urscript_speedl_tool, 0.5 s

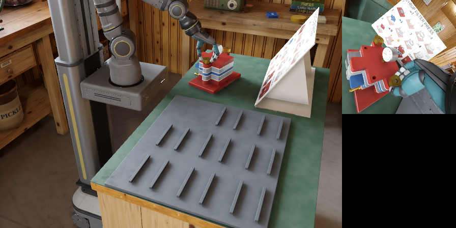R 133 531 1194, 0 100 0, 98 -1 -19, 27, tips 12 20 104, 18 60 105, 4 59 105. Base. Camera 657, 0 55 84, 100 1 0

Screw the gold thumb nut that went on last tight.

speedl(in_tool([0.001, -0.001, 0.000, 0.00, 0.00, 0.13]), a=5)
rq_move(229)
set_thumb([0.007, 0.045, -0.019])
set_index([-0.002, -0.027, -0.011])
set_middle([0.000, -0.010, -0.005])
set_base([0.000, 0.000, 0.000])
